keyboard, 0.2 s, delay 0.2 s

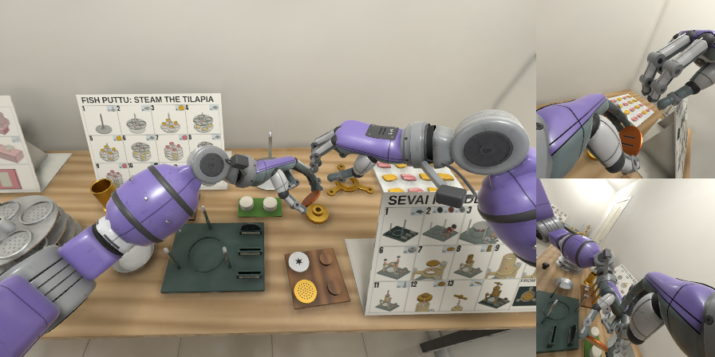R 106 319 307, -37 90 22, -78 -43 45, 20, tips 15 30 124, 24 64 125, 6 65 125, -10 40 64. L 88 408 315, 70 58 -42, -53 2 -85, 49, tips 14 -13 124, 23 -77 126, 6 -77 125, -10 -42 59. Base. Head 0 48. Camera 621, 0 74 67, 100 0 0

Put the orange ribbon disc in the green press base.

R> z5 L> a3 r7 w3 k2 q1 l2 x15
